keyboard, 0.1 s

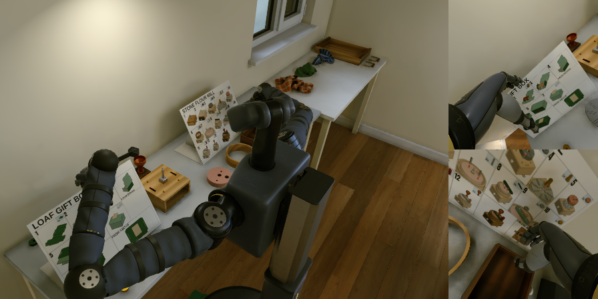R 191 1040 1612, 13 99 -9, -82 15 55, 38, tips 15 21 124, 21 75 125, 4 74 125, -12 75 122, -27 75 109. L -339 818 809, 1 100 0, 71 0 -71, 96, tips 15 12 123, 21 -106 124, 4 -106 125, -13 -107 122, -28 -104 102. Base. Camera 1954, 4 61 79, 100 -7 0

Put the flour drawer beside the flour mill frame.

R> d1 f8 w1 x2 thumb 0 4 0
